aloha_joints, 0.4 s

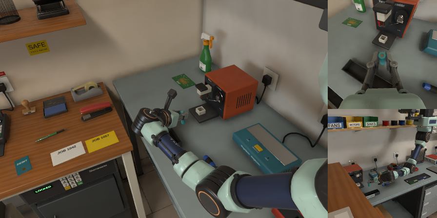R joints -16 31 71 -58 -85 -107, 600 -32 110, 43 -76 -49, -87 -49 0, 17. Torso joints 289. Base. Camera -57 291 742, 72 -27 -63, -41 -91 -7
[-0.281, 0.549, 1.234, -1.017, -1.477, -1.876, 0.18, 0.289, 0.000, 0.000, 0.000]

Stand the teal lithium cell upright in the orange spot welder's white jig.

[-0.221, 0.571, 1.138, -1.047, -1.368, -1.835, 0.09, 0.289, 0.000, 0.000, 0.000]
